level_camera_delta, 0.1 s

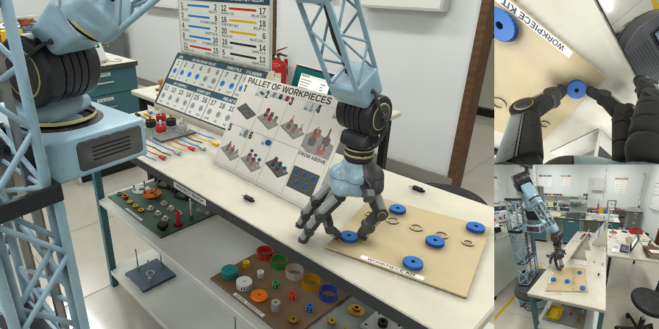R 224 534 830, -1 100 0, -100 -1 0, 34, tips 0 -30 176, 30 106 170, 0 28 178, -30 106 170. Base. Camera 566, 0 41 91, 100 1 0

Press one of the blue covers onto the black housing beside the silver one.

R499497500500500500485t500507498i500492505m500490497r500492505 B500500500
